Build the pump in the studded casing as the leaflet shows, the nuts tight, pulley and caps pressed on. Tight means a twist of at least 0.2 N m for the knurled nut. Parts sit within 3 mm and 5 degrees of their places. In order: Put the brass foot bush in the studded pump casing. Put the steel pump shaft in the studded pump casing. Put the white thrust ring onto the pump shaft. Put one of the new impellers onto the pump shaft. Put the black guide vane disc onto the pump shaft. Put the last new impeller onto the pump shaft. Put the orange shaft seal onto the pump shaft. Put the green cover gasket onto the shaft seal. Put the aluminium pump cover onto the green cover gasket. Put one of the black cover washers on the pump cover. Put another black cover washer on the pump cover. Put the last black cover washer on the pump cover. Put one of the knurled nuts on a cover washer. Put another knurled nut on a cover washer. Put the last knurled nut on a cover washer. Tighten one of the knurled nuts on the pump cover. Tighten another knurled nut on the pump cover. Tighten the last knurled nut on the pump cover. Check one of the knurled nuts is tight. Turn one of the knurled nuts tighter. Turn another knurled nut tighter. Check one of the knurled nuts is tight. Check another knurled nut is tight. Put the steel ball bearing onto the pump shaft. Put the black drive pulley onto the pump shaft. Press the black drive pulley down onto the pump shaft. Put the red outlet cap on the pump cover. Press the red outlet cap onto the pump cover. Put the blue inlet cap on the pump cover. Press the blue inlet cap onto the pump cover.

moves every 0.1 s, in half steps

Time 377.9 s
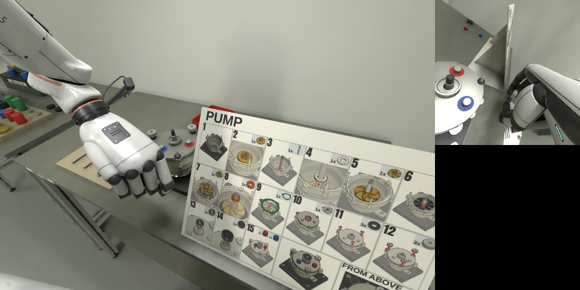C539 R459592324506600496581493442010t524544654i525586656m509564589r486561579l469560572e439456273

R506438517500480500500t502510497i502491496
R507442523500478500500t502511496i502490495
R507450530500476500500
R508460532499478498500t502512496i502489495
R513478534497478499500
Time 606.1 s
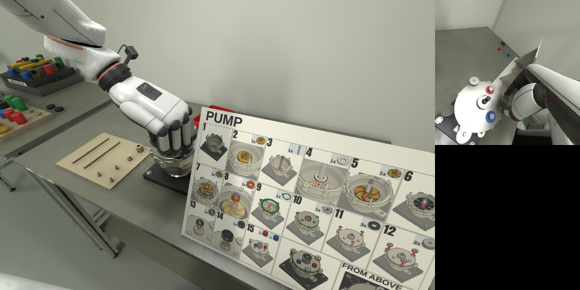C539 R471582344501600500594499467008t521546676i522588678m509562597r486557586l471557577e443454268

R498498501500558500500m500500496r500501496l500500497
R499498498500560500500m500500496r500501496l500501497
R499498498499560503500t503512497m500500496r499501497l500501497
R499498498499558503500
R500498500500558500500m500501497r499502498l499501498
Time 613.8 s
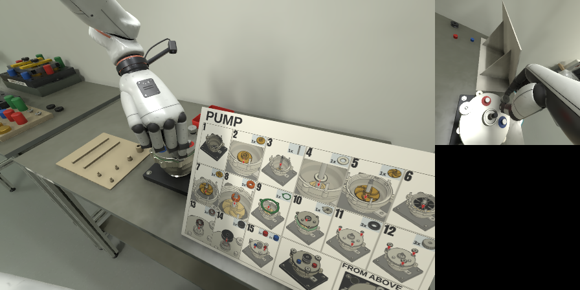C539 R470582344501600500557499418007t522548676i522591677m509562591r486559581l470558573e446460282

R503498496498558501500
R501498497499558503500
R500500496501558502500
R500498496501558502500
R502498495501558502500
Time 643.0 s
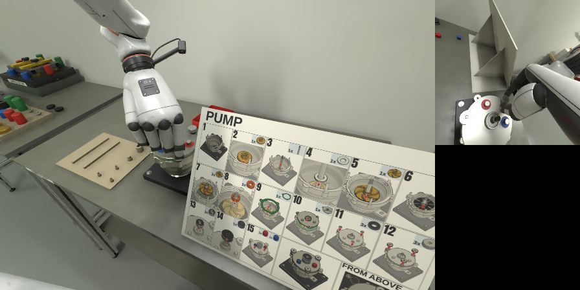C539 R470582344502600499538499407008t521548676i522589677m509564589r486560580l469559572e447462286

R503498496499560503500t503513497r499502499
R502498495499558503500
R500498496501558502500
R502498495501558502500
R502500495501558502500
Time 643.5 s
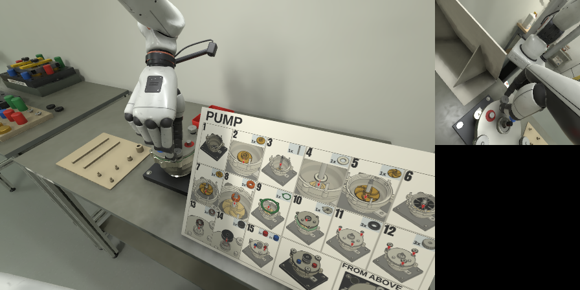C539 R470582345501600499482499402009t521547677i522589677m509564589r485561579l469560572e454466291

R500500496501560502500
R500498496501560502500
R500498496501558502500
R499498494501552502500
R499498494501540502500
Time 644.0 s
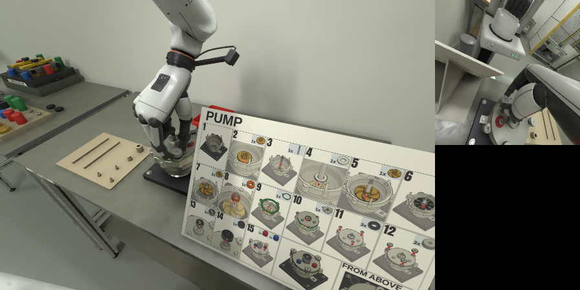C539 R470582345500600499434499425009t521547677i522589677m509564589r485561579l469560572e461466289

R499498494501526502500
hold
Rt505515496
hold
Rt505514496
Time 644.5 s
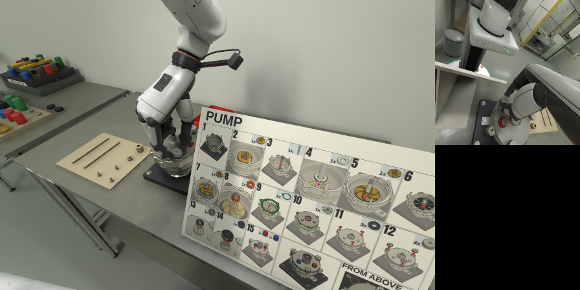C539 R471582345500600499426499433007t521548677i522587677m509564589r485562579l469560572e462465287

Rt502507498i501497499
Rt499500500i500499500
Rt499499500i500501500
Rt500499500i500502500
Rt500499500i500503500
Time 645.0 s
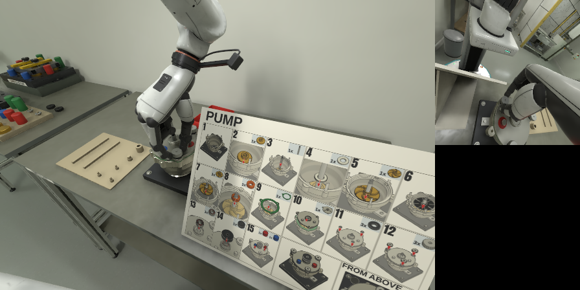C539 R470582345500600499426499433010t520545677i522588677m509564589r485562579l469560572e462465287

Rt501498499i500504500
Rt501497499
Ri499500500
Ri500498500
Rt500497500i500500501m500498507r500498506l500498505
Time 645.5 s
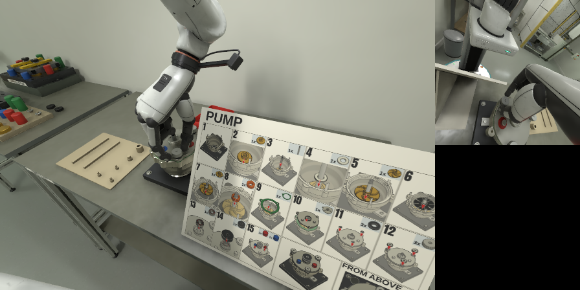C539 R470582345500600499426499433015t521542676i522590677m509564589r485562579l469559572e462465287

R501498497500494500500m500500507r500498505l500498504
R501498497500482500500i499502500m500499511r501497509l501497508
R499500498500466500500m500499508r501499508l500499507
R499500498500452500500i500501500m499499507r501499507l500499506
R499500498500444500500m499499504r500499505l500499504
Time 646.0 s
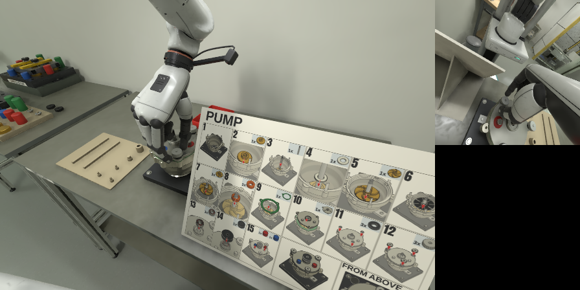C539 R470582345499600499449499414017t521539676i522593678m509561602r486558591l469556583e459466289

R499500498499442498500m500500503
R499500498499440498500
R499498498499440498500m500501502
R499498498499442498500
R499498498499442498500
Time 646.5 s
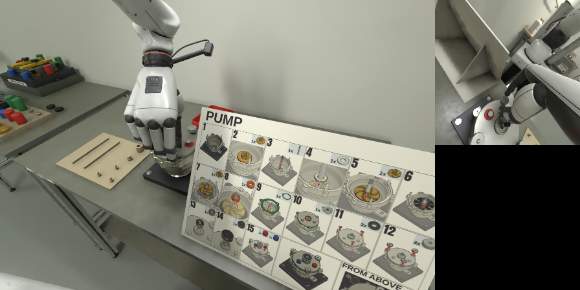C539 R470582344500600499503499400017t521539676i522594678m509562605r486557593l470555584e453465290

R501498497499442498500
R500498496499442498500
R498500496501442497500i499500500
R499500498502442499500
R501498497500442500500
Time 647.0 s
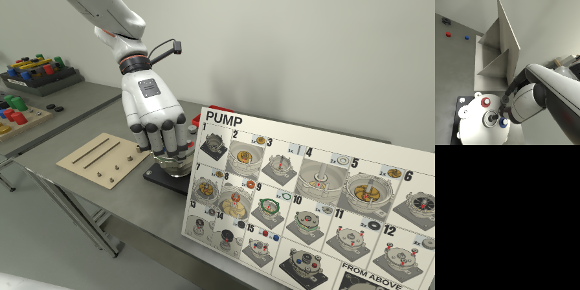C539 R470582344500600500557500417018t521539676i521594678m509562605r486557593l470555584e446461284

R501498497499442498500
R501498497501442497500
R501498497502442499500
R501496497500442500500
R501496497500442500500
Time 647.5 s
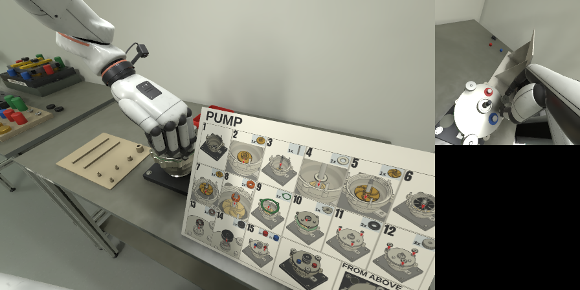C539 R471582344500600499592499461018t521539676i521594678m509562606r486557593l470555584e443456272

R501498497502450499500
R501498497502462499500
R500498500502476499500
hold
hold
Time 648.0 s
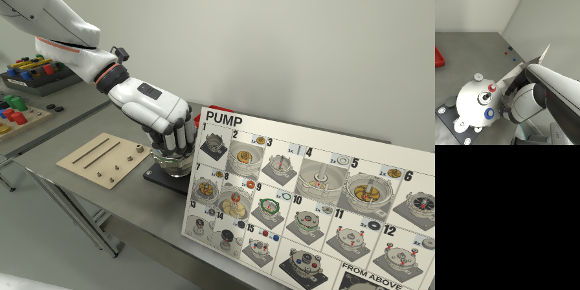C539 R471582344501600500599499486018t521539676i521594678m509562606r486557593l470555584e443453264

hold
Rt500504500i501495500
hold
Rt500504500i501495500
Rt500503500i500500499
Rt500503500
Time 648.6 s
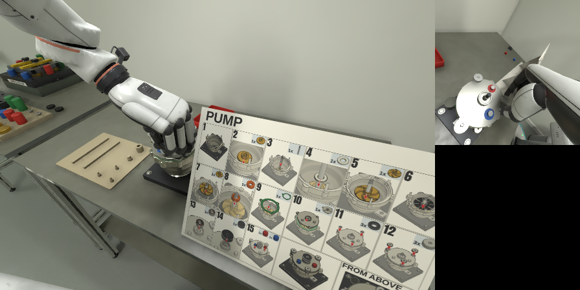C539 R471582344501600500599499486012t521544676i522591678m509562606r486557593l470555584e443453264

Rt500503500
Rt500503500i500501500
Rt500503500
R501498497500506500500t500501500i500499500
R501500497500518500500t501505499i501494499m500500497r500500498l500500498
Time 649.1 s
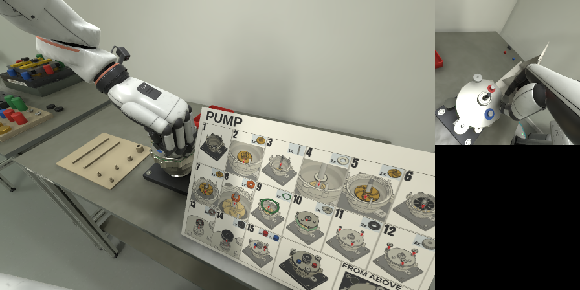C539 R471582344501600500598499482010t521546677i522593678m509562606r486557593l470555584e443453264

R502500499500534500500t501510497i502490498m500499495r500500496l501501496
R502500499500548500500t501511496i502489497r500500496
R502500499500556500500t501512496i501489497m500500495r500500496l501501496
R502500499498558501500t502511497m500500495r500500496l501501497
R502500499498560501500r500501496l500501497
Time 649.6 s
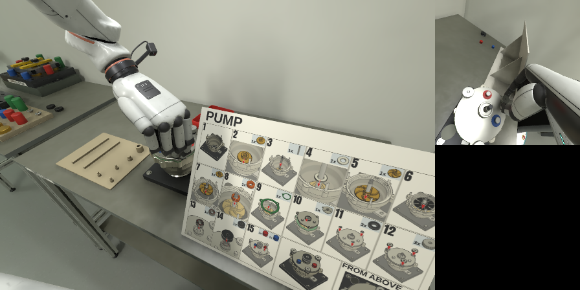C539 R471582344502600500578499438005t521549676i522588677m509562597r486557587l471557578e444457276

R501500497501558502500m500500496r500501496l500501497
R501500497501558502500m500500496r500501496l500500497
R501500497498558501500m500500496r500501496l500501497
R501500497498558501500m500500496r500501496l500501497
R501500497501558502500
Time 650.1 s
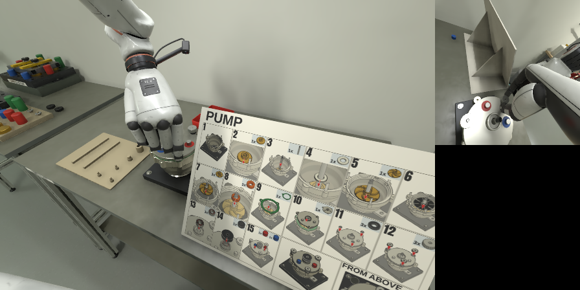C539 R470582344501600499532499405005t521549676i522588677m509562591r486559581l470558574e448463286

R501498497501558502500t501510497m500502498r499502498l499501498
R501498497501558502500
R500498496501558502500m500502498
R502498495501558502500
R500498496501558502500
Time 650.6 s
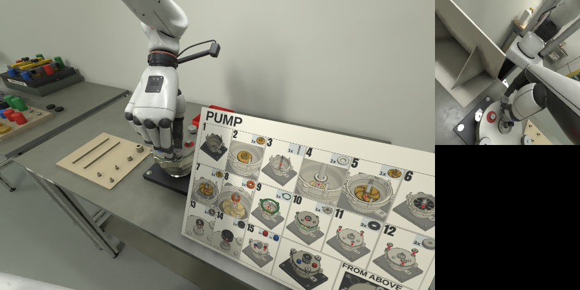C539 R470582345501600499476499403007t519548676i522587677m509564589r485561580l469559572e454466290

R500498496501558502500
R500498496501558502500
R500498496501558502500
R500498496501552502500
R500498496501540502500
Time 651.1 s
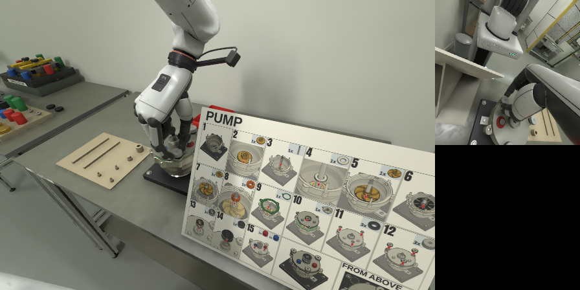C539 R470582345500600498430499428007t519547676i522587677m509564589r485561580l469559572e461466289

R500498496503524501500t505512497i501494499
R500498496503510501500
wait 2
Rt503509498i500496499
Rt501503499i500499499
Rt500499500i500501500
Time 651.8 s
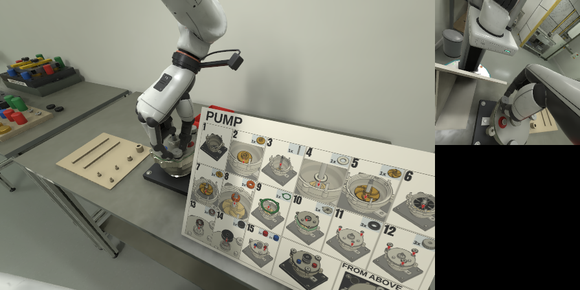C539 R470582345500600499425499434008t519547676i522587677m509564589r485561580l469559572e462465287

Rt500499500
Rt500499500i500502500
Rt501498500i500503500
hold
Ri500501500
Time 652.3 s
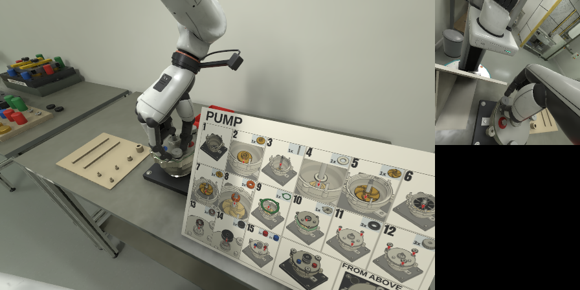C539 R470582345500600499425499433013t519543676i522591677m509564589r485561580l469559572e462465287

R498498496500498500500i500499500
R498500496500486500500t501497500i500501500m500498507r500499502l501498505
R499500498500474500500i499501501m500499508
R499500498500460500500m500499508r500499502l500498505
R499498498500446500500t501499500i500501500m500499504r500499503l500499505
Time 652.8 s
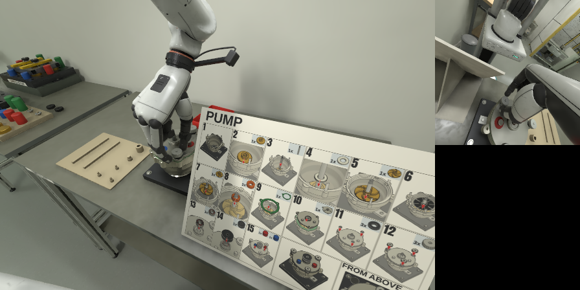C539 R470582345499600499444499417016t520540676i522592678m509562597r485559582l469557577e460466289

R499498498500442500500i500501500m500498505r501496505l501499506
R499498498499442498500m500499505r500498509l501499505
R501500497499442498500m500499504l501499503
R501500497499442498500i499500500m500500503r500501505l500500502
R501500497499440498500m500501503r500500503l500500502
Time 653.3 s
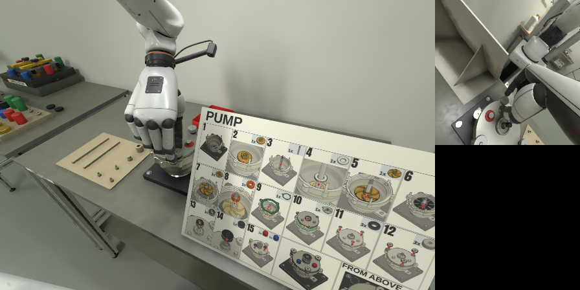C539 R470582344500600499497499400016t521540676i522594678m509560602r486557592l470556584e453465290

R499500498499440498500r500500502
R499498498499442498500m500501502
R501498497501442497500m500501502
R501498497501442497500
R501496497500442500500
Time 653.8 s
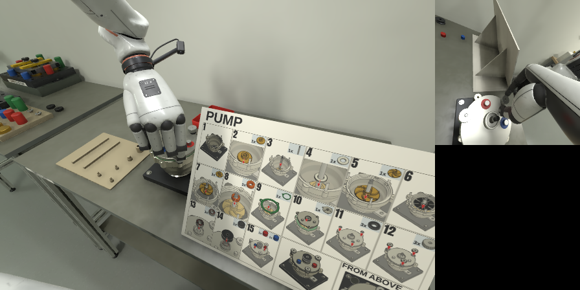C539 R470582344500600500552499415016t521540676i521593678m509562605r486557594l470556585e447461284

R501496497500444500500
R501498497499442498500
R498498496501442497500
R499498498502442499500
R501498497502442499500
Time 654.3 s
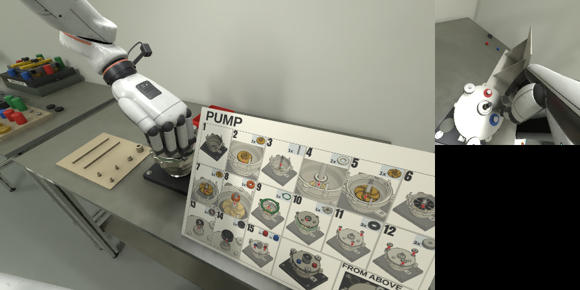C539 R471582344501600500590499456016t521540676i521593678m509562606r486557594l470556585e443456273

R501498497500444500500
R501498497500456500500
R499498498502468499500
R499498498502484499500
hold
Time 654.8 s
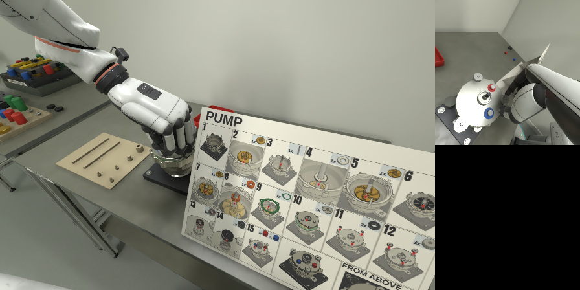C539 R471582344501600500599499486016t521540676i521593678m509562606r486557594l470556585e443453264

hold
Rt500501500i500497500
R501500497500500500500t501504500i501495500
hold
R502498499i500501500
Rt500503501i500501500
hold
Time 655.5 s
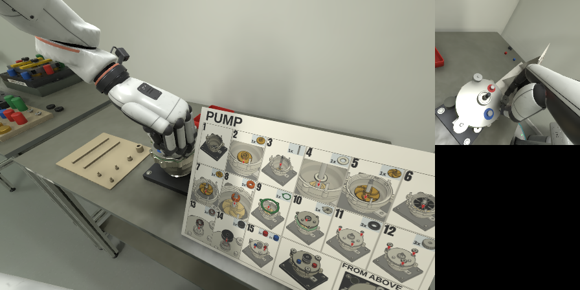C539 R471582344501600500599499486012t521544676i521592678m509562606r486557594l470556585e443453263

Rt500503501
Rt500505500
R501500497500502500500t500503499i500497499
R501500497500512500500t501507497i501492498m500500498r500500498l500500498
R502500499500526500500t501511496i502488497m500499495r500500496l501500496
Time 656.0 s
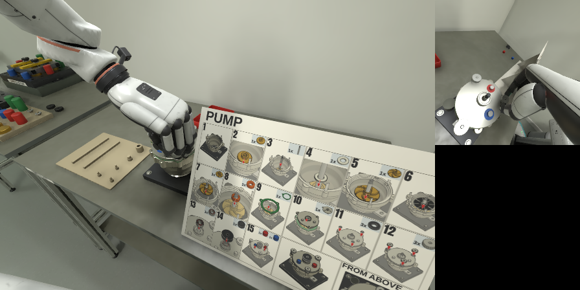C539 R471582344501600500598499479008t521547677i522591678m509562605r486557593l470556584e443453265

R503500501500542500500t501513496i502488497r500500496
R502500499500554500500m500500495r500500496l501501496
R502500499500558500500m500500495r500500496l501501496
R502498499500558500500r500501496
R502498499501558502500t505513496m500500496r500501496l500501497
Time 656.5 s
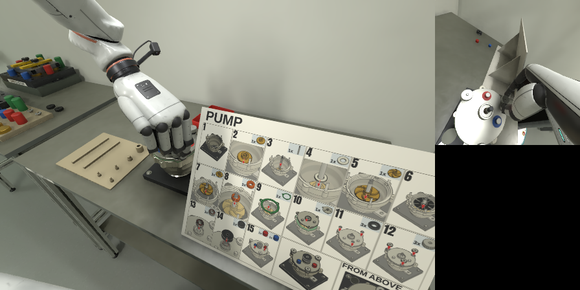C539 R471582344502600500575499434007t519547676i522589678m509561597r486557586l471557578e444458277

R501500497499558503500m500500496r500501496l500501497
R501500497499560503500
R501500497500560500500t505513497m500500496r500501496l500501497
R501500497500558500500
R503498496499558503500t505512497m500501497r500502498l499501498
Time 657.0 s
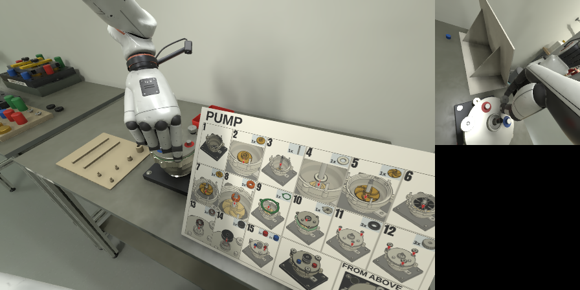C539 R470582344502600499527499404007t520547676i522589678m509562591r486559581l470559573e448463287

R503500496499558503500
R503500496501558502500m500502498r499502499l500501499
R501498497501558502500
R503498496501560502500t504512497i500493498
R504498495500560500500
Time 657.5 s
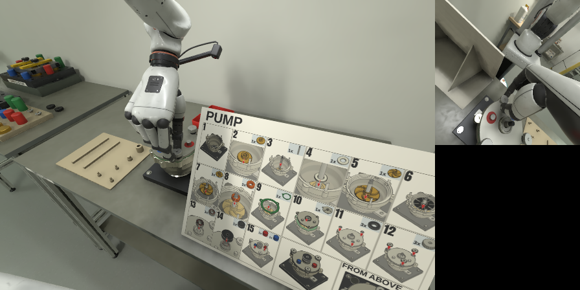C539 R470582345501600498471499404006t519548676i522587677m509564589r485561580l469560572e455466291

R504498495501558502500
R504498495503558501500t508512497r500501499
R506498495503558501500
R506496495501548502500t510511497
R507496492501534502500t511511497
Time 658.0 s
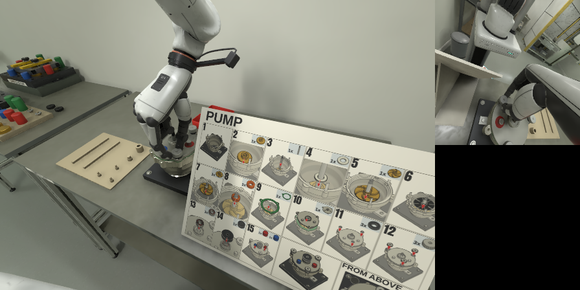C539 R469582346499600498429498430004t516549676i522586677m509564589r485562579l469560572e461466289

R506498490502518499500
hold
R504498491i500495499
hold
Rt506510498i500496499
Rt502503499i500498499
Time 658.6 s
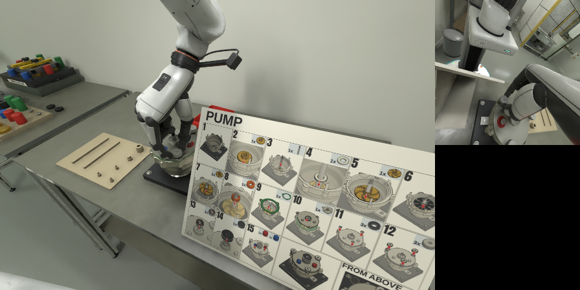C539 R470582346500600499425499433007t519547676i522587677m509564589r485562579l469560572e461465287

Rt500499500i500500499
Rt500499500i500501500
Rt501499500i500502500
Rt501499499i500503500
Rt501498499i500503500
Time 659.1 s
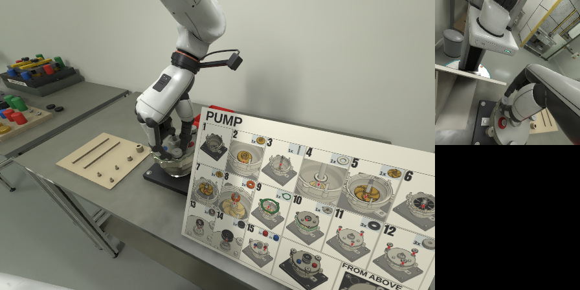C539 R470582345500600499425499433013t518543676i522590677m509564589r485562579l469560572e462465287

Ri500502500
R501498497t501499500i500499500
R501490497
R499480498
R498470496500494500500
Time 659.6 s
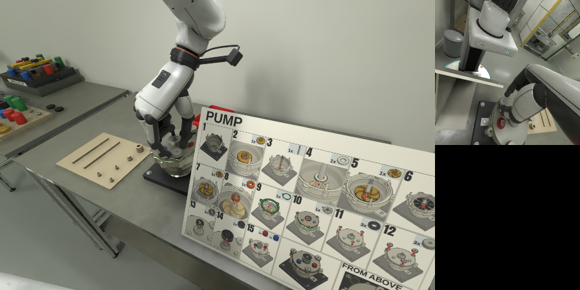C539 R470579345500600499426499433014t519542676i522590677m509564589r485562579l469560572e461464286

R500468496500490500500t501498500i500501500m500500503r500499502l500499502
R500478496500492500500i499502501m500499507r500498506l500498505
Ri499503501m500499506r501495507l501496506
Rt501499501m499499510r500497508l501498507
Rm499500506r500499508l500499507
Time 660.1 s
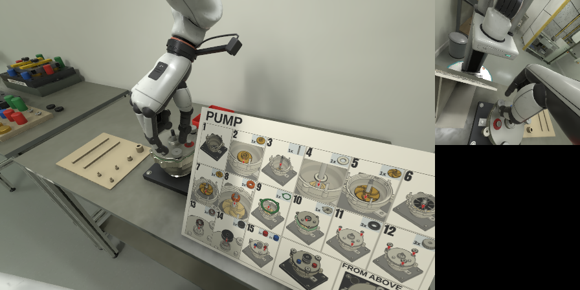C539 R470576344500600499429499429017t520539676i521593678m509562598r486557588l470556580e460463285

R497498499t501499500i500501500m499501506r500500507l500500506
R491496500500496500500m500500503
R480490501500490500500t501498500i500502500m500500503
R469482505500482500500t500498500i500502500m500500503
R462478508500476500500t500497500i500503500m500500503
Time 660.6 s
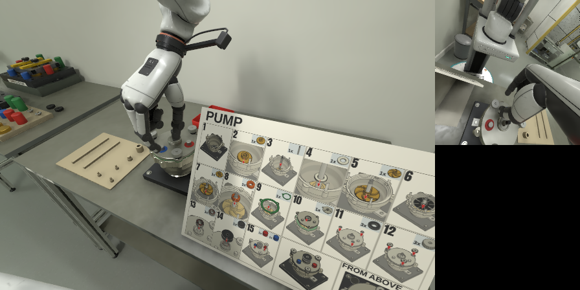C539 R465573346500600499437499422021t521537677i522596678m509562603r486557593l470556584e458463285

R457480513500470500500t500496500i500503500
R456484516498468501500t500497500
R460492518498466501500t500496500i499504500
R465498520496466502500i499502500
R468502525496466500500t500495500i499505500
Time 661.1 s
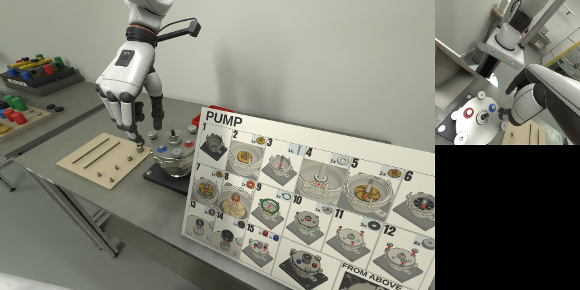C539 R455570350499600498462498408027t521533676i521601678m509562605r486557593l470556584e451465290

R472502533496466500500t500498500i500502500
R476502537496468502500t500494500i500506500
R480502540498468501500t500498500i500501500
R485504537497470499500t500494500i500505500
R490506532497474499500t500498500i500501500
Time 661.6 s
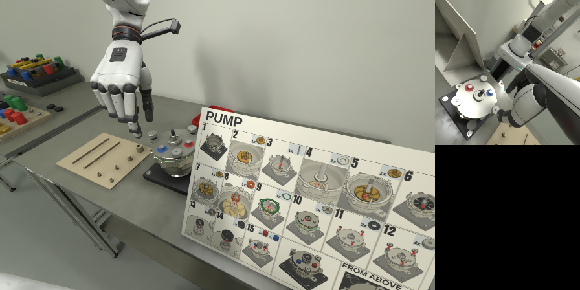C539 R448571361500600493494493400037t521526676i521606678m509562605r486557593l470556584e445473300

R495504525500480500500t500496500i500504500
R498502519500486500500
R500500509
hold
hold
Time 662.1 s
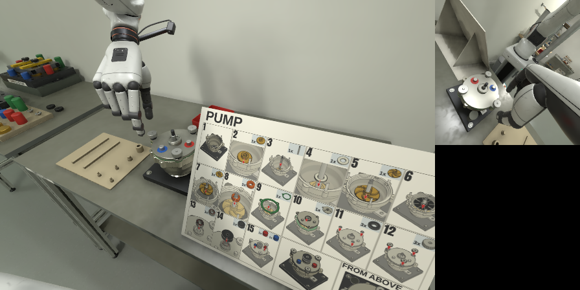C539 R447572365501600493503493400041t521524676i521609678m509562605r486557593l470556584e443477304

hold
hold
hold
R504498498
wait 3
Rt501498500i500502500
Rt500490502i499512502
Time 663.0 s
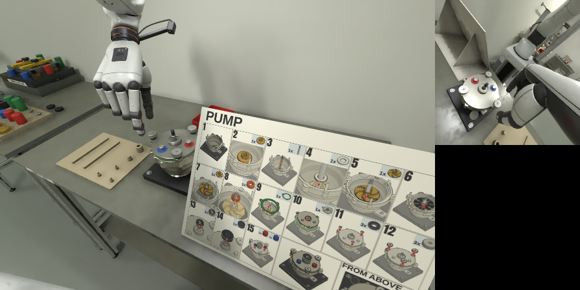C539 R448572365501600493503493400041t521524676i521610678m509562605r486557593l470556584e444476304

Rt500477502i500522501
Rt500470500i500533498
Rt501471497i501524497
Ri501516497
hold
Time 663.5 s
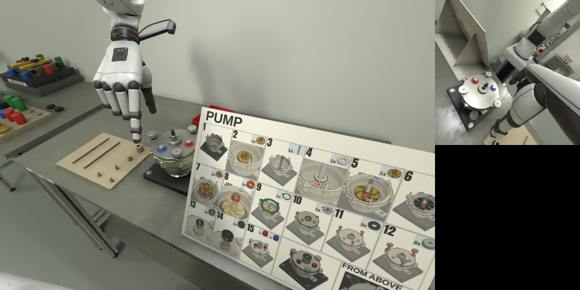C539 R448572365501600493503493400096t522486676i521646677m509562605r486557593l470556584e444476304

Ri500503499
hold
Rt500501500i500499500
Rt500506502i500495502m500500499r500500499l500500499
R503500496i500498501m500500501r500500501l500499500
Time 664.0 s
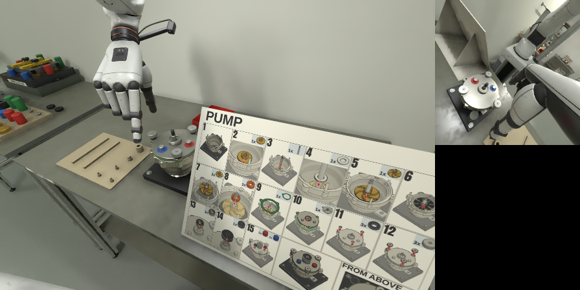C539 R448572365501600493503493400095t522486676i522643678m509562605r486557593l470556584e444476304

Rt500507501i500497500
R503502496t500510500i500492500m500500501r500500501
R502504499t499510500i499491500
R502508499t499510499i499494498
R504510498t500511500i500493499
